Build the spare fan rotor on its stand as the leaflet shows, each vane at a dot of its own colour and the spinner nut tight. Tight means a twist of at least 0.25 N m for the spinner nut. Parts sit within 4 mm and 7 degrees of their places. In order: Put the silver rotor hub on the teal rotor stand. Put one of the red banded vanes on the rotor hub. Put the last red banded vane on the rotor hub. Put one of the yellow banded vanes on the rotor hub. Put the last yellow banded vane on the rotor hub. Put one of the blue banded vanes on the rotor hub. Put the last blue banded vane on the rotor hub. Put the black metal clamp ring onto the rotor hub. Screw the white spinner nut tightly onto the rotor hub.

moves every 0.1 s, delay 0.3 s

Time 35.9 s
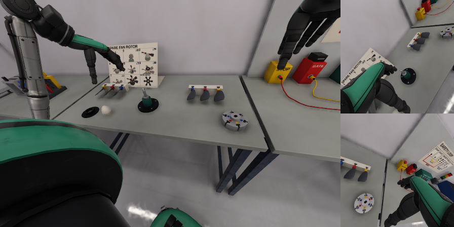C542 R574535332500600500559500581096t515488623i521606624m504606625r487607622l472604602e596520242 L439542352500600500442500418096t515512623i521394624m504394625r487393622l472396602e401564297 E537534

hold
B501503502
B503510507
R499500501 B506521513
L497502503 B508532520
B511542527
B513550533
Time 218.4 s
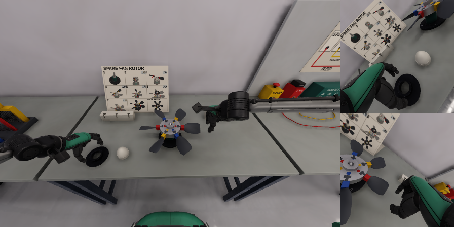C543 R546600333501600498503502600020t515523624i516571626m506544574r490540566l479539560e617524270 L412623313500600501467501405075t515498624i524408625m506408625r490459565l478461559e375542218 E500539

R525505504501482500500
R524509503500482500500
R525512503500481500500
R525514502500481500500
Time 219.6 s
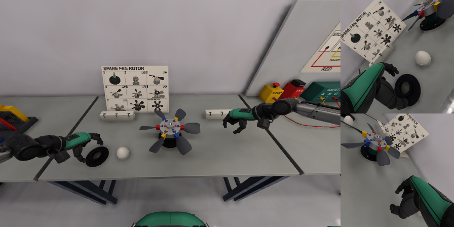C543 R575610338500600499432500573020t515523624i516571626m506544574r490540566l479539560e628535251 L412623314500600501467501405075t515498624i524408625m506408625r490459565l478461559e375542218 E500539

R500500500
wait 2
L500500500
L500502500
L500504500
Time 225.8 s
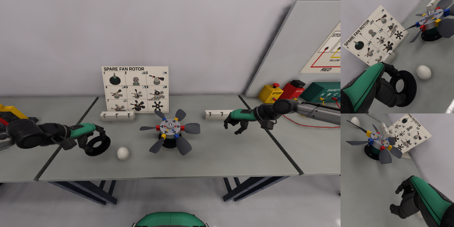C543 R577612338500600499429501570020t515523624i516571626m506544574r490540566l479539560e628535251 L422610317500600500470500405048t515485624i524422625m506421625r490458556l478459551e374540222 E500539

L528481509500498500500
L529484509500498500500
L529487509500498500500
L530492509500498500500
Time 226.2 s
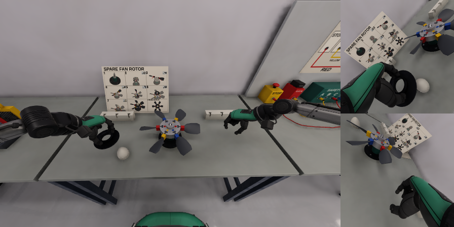C543 R577612338500600499429501570020t515523624i516571626m506544574r490540566l479539560e628535251 L434602320500600500473500404048t516484624i524422625m506421625r490457556l478459551e374539230 E500539

L532496510
L533499510500499500500e511490538
L534500510501499500500e513491537
L533500510501498500500e517494537
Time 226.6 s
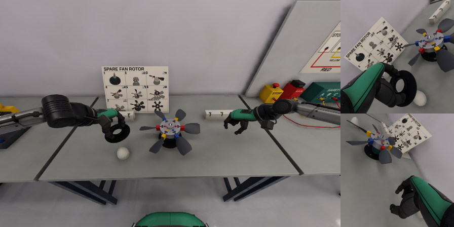C543 R577612338500600499429501570020t515523624i516571626m506544574r490540566l479539560e628535251 L446598324500600500476500403048t516484624i524422625m506421625r490457556l478459551e376537243 E500539

L533501510e519496536
L533500510500499500500e521496535
L532501509500499500500t501478496m500511497e521497532
L533500509e524497531
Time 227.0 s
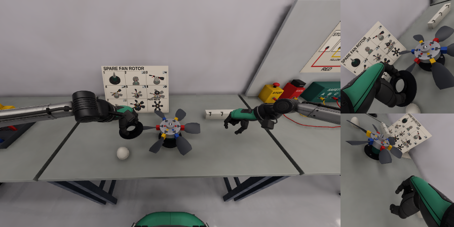C543 R577611338500600499429501570020t515523624i516571626m506544574r490540566l479539560e628535251 L458597328499600500478500402048t516484624i524422625m506421625r490457556l478459551e381534259 E500539

L533500510500498500500e525497530
L534500510e527498529
L533501509e527500526
L533501509501499500500e528500524
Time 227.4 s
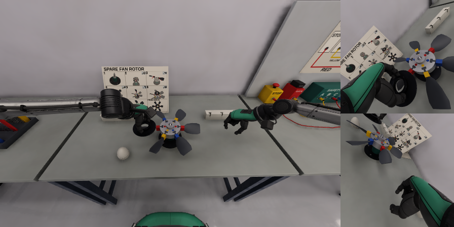C543 R577612338500600499429501570020t515523624i516571626m506544574r490540566l479539560e628535251 L474599333499600500479500402048t516485624i524422625m506421625r490457556l478459551e390532273 E500539

L533501510501498499500e531501523
L533500510e529500520
L531500509500499500500
L526499508500499500500
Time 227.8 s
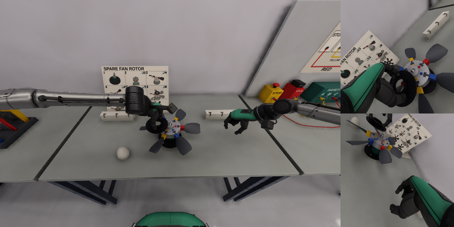C543 R577611338500600499429501570020t515523624i516571626m506544574r490540566l479539560e628535251 L487599337499600500482500402048t516485624i524422625m506422625r490457556l478459551e402532285 E500539

L520499506
L510499503
hold
hold
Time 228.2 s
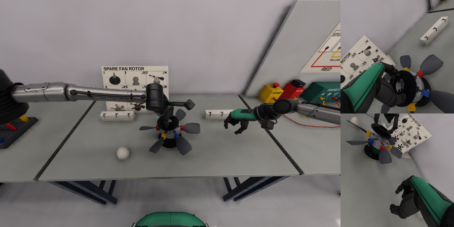C543 R577611338500600499429501570020t515523624i516571626m506544574r490540566l479539560e627535251 L499599341500600500484500401048t516485624i524422625m506422625r490457556l478459551e413532292 E500539

hold
hold
hold
L500501500
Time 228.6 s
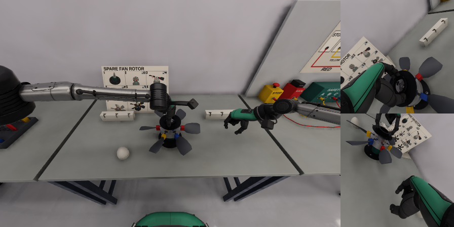C543 R577611338500600499429500570020t515523624i516571626m506544574r490540566l479539560e628535251 L501599342500600500484500401048t516485624i524422625m506422625r490457556l478459551e416532294 E500539

L500503501
L500504501
L500505500
L500505500
L500505500
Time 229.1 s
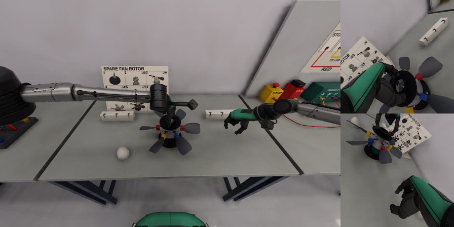C543 R577611338500600499429500570020t515523624i516571626m506544574r490540566l479539560e628535251 L501600342500600500483500401048t516485624i524422625m506422625r490457556l478459551e416533294 E500539

L500505500
L500504500
L500503500
L500502500
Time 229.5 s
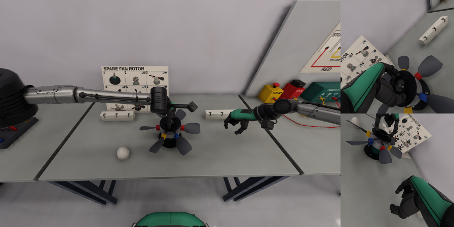C543 R577611338500600499429500570020t515523624i516571626m506544574r490540566l479539560e628535251 L501602342500600500483500401048t516485624i524422625m506422625r490457556l478459551e416534294 E500539

L499502499
L499502499
hold
L500501500
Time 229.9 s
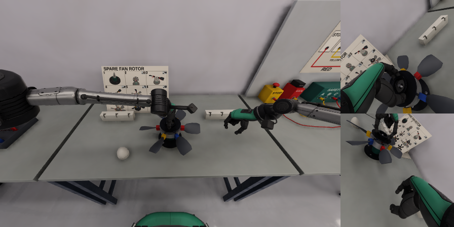C543 R577611338500600499429500570020t515523624i516571626m506544574r490540566l479539560e628535251 L501604342500600500483500401048t516485624i524422625m506422625r490457556l478459551e416535294 E500539

L500501500
L500501500
L500501500t500477495
L500501500
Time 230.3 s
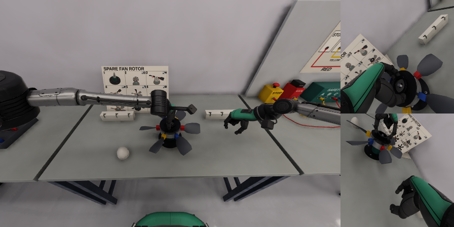C543 R577611338500600499429500570020t515523624i516571626m506544574r490540566l479539560e628535251 L501605342500600500483500401048t516485624i524422625m506422625r490457556l478459551e416535294 E500539

L500502500
L500502500
L500502500
L500503500
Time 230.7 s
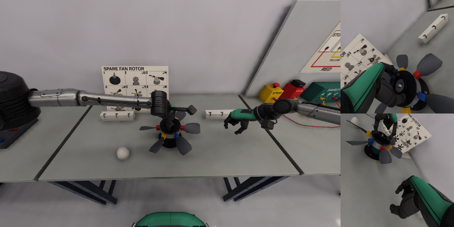C543 R577611338500600499429500570020t515523624i516571626m506544574r490540566l479539560e628535251 L501605342500600500483500401048t515485624i524422625m506422625r490457556l478459551e416536294 E500539

L500503500
L500502499
L500501499
L500502500
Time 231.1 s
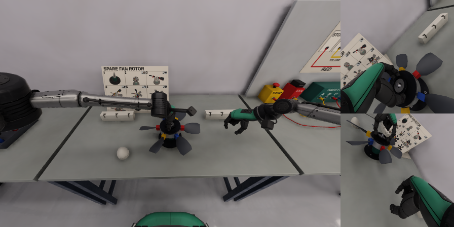C543 R577611338500600499429500570020t515523624i516571626m506544574r490540566l479539560e628535251 L501607342500600500483500401048t515485624i524422625m506422625r490457556l478459551e417537294 E500539

hold
hold
L500499500
Lt502477496
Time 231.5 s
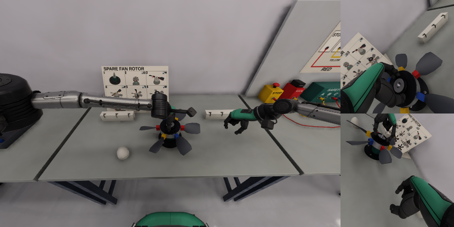C543 R577611338500600499429500570020t515523624i516571626m506544574r490540566l479539560e628535251 L501607342500600500483500401048t515485624i524422625m506422625r490457556l478459551e417537294 E500539

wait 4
L499500499
L499501499
hold
L500501500
hold
Lt503477496i498511499
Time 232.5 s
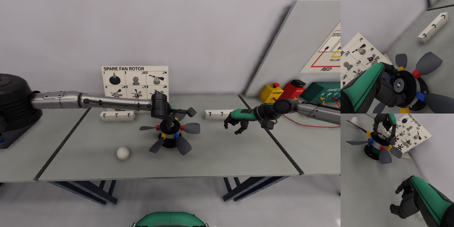C543 R577611338500600499429500570020t515523624i516571626m506544574r490540566l479539560e628535251 L501607342500600500483500401048t515485624i524422625m506422625r490457556l478459551e416537294 E500539

Lt502483497i498508499m500508498
Lt501494500i500503500m500503500
Lt500501500i501500500m500499500
Lt500501500i500499500m500499500
Lt500501500i500498500m500498500
Lt500502500i500497500m500497500
Lt500506500i500494500m500494500r500501501l500501501
Lt500512500i500487500m500487500r500502504l500501504
Lt500514499i499485499m500485500r500501503l500501503
Lt500512499i499487499m500486500r500501507l501501506
Lt500502500i499498500
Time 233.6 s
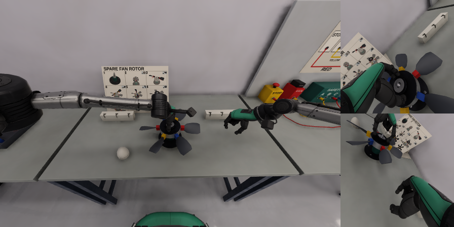C543 R577611338500600499429500570020t515523624i516571626m506544574r490540566l479539560e628535251 L501607342500600500483500401056t515489624i524418625m506418625r490457556l478459551e417537294 E500539

Lt500498501i500503501l501501504
Lt500496501i500505501r500500502
Lm500501500r500500502
Lt500498500m500505500
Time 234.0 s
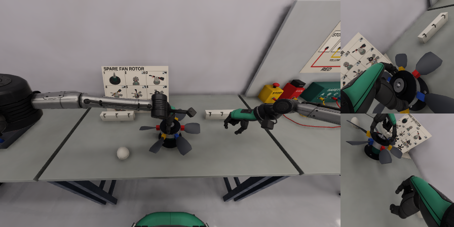C543 R577611338500600499429500570020t515523624i516571626m506544574r490540566l479539560e628535251 L501608342500600500483500401085t515502624i523403625m506402625r490459563l479461558e417537294 E500539

Li500502500
Lm500501501
Lt500487500i500505500m500507500r500500499l500500499
Lt501474499i499512501m500514500r500500497l500500498
Lt502469498i499514501m500517499l501500497
Lt501484499i500507500m500513499r500500497
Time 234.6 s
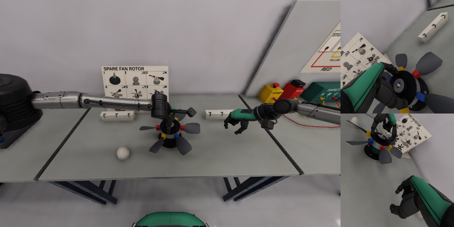C543 R577611338500600499429500570020t515523624i516571626m506544574r490540566l479539560e628535251 L501608342500600500483500401079t515499625i523408626m506403625r490459566l479461559e417537294 E500539

Lt501487497i500509498m500509499r500500497l501499497
Lt500491498m500506500
Lt500495499i500506499m500504500r500500497l500500498
Lt500497499i500502500m499500500r500500497l500500498
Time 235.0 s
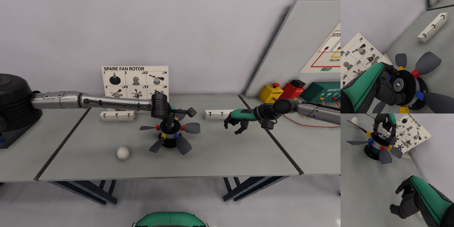C543 R577611338500600499429500570020t515523624i516571626m506544574r490540566l479539560e628535251 L501607342500600500483500401051t515483625i523417626m506417625r490460563l479461557e417537294 E500539

L500500500t500498499i500500501m500498500l500499498
L500494500t500499500r499499499l500499500
L500487500t500500501r499499501
L498478500i500500499r500499503l500500503
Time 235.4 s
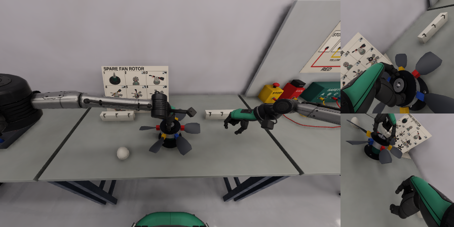C543 R577611338500600499429500570020t515523624i516571626m506544574r490540566l479539560e628535251 L501608342500600500483500401050t515485624i523420625m506419625r491460560l479461554e417537294 E500539

L494475498t500511500i500490499m500492500r500500503
L486479494500499500500t500507500i500495500m500497501r500501505l500501505
L480488491t500511499i500492500m500493500r500501505
L484495493i500495500m500496500r500501503l500501503
